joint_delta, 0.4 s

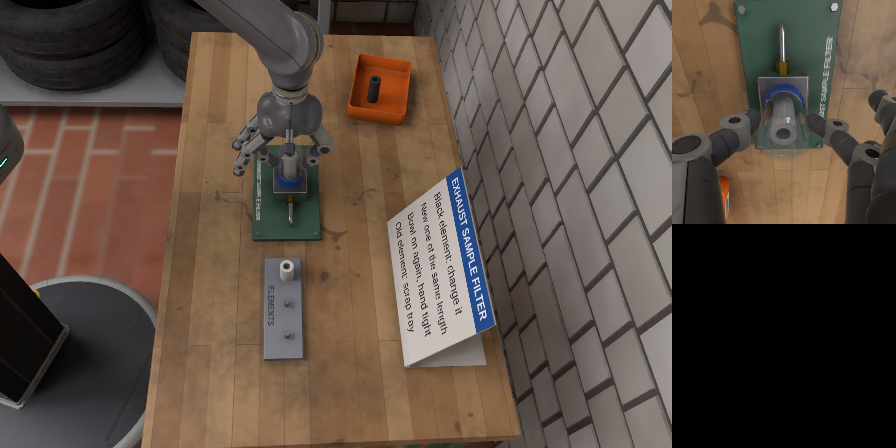R joints -66 53 -41 92 26 60 157, 533 369 966, 0 0 -100, -96 -27 0, 45, tips 0 -35 176, 30 94 176, 0 32 178, -30 104 173. Torso joints 871. Camera 765 -289 1824, -10 53 -84, 95 29 7

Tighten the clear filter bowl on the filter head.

R564465599499410458177514t500494500i500522488m500507500r500513491
